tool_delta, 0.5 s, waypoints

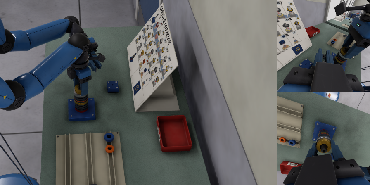R -155 1177 1163, 0 100 0, -56 0 83, 47. L -101 1157 1271, 54 34 -77, -82 0 -57, 14. Base. Camera 2175, 5 71 70, 100 -6 0

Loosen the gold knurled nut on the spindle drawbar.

R501500497500500488512 L501501500500500500486 B500500500
